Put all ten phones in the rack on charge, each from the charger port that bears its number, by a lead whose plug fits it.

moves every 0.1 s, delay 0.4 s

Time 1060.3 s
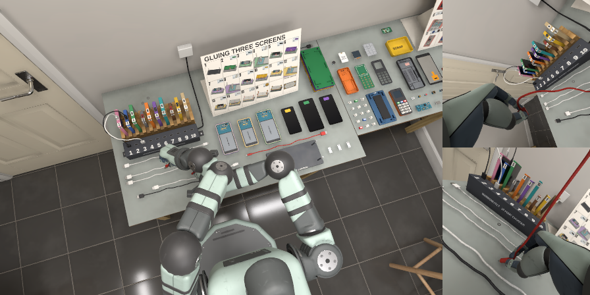C574 R480804309473596498475495597000t513532604i514547604m505537557r492535551e552721299 L464735304470591471570500429000t514468604i514454605m506462552r492464547e484667239

Re514543501
Re511543498
Re509543494
Re506542491
Re504541488
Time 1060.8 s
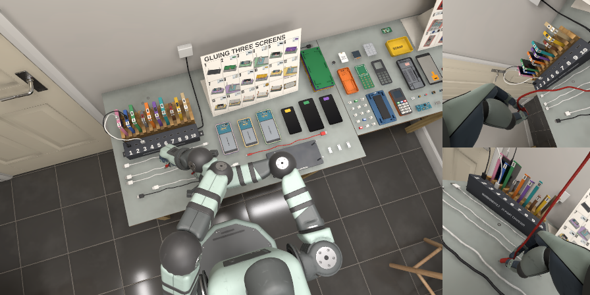C574 R480803309473596498475495597000t513532604i514547604m505537557r492535551e559739302 L464735304470591471570500429000t514468604i514454605m506462552r492464547e484666239

Re502540485
Re500538482
Re499537479
Re498534478
Re497532476
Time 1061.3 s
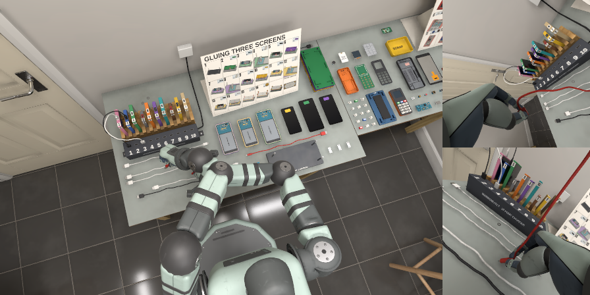C574 R480803309473596498475495597000t513532604i514547604m505537557r492535551e562760297 L464735304471591471570500429000t514468604i514454605m506462552r492464547e484667239

Re498529477
Re500525478
Re503520481
Re506517485
Re508513488
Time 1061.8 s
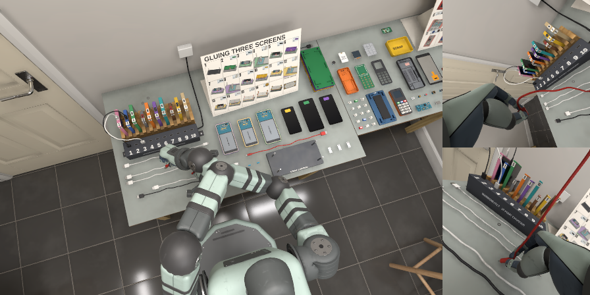C574 R480804309473596498475495597000t513533604i514547604m505537557r492535551e560775287 L464735304470591471570500429000t514468604i514454605m506462552r492464547e484667239

Re508511491
Re509509492
Re509508493
R501498499
R500497499
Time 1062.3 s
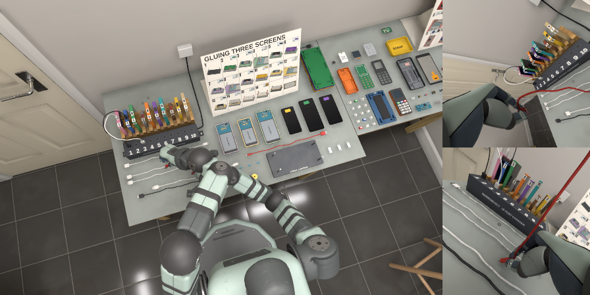C574 R480804309473596498475496597000t513533604i514547604m505537557r492535551e562787276 L464735304470591471570500429000t514468604i514454605m506462552r492464547e484667239

R500497499501500499500
R499497499502500496500
R499497499502500494500
R498497499503500492500
R498498499503500492500
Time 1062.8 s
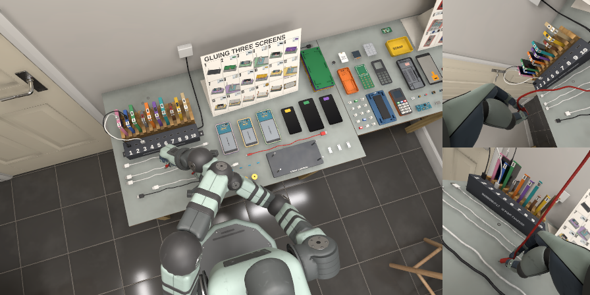C574 R480803309473596498475495597000t513532604i514547604m505537557r492535551e564789274 L464735304470591471570500429000t514468604i514454605m506462552r492464547e484667239

R497498498503500492500
R498498499503500491500
R497498498503500491500
R497499498503500491500
R497499499503500492500
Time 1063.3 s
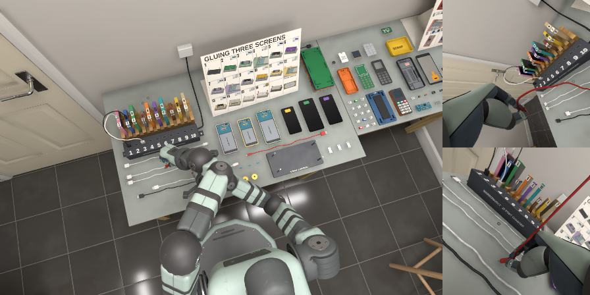C574 R480802309485599502474494596000t513532604i514547604m505537557r492535551e558787274 L464735304470591471570500429000t514468604i514454605m506462552r492464547e484667239

R497499499503500492500
R496498499503499492500
R496499498503499491500
R495499498503500491500
R495499499503500492500
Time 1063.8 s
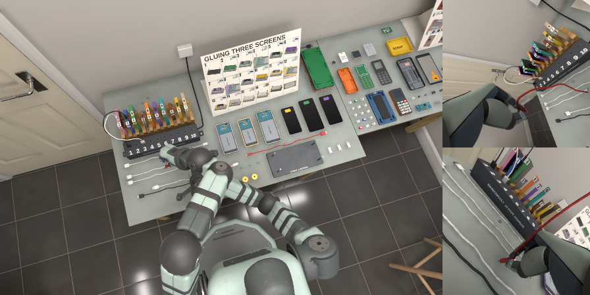C574 R478802309500600508473493596000t513532604i514547604m505537557r492535551e552783275 L464735304470591471570500429000t514468604i514454605m506462552r492464547e484667239

R496499499503500493500e493491505
R497499499502500494500
R498499499502500496500
R499500499501500498500
hold
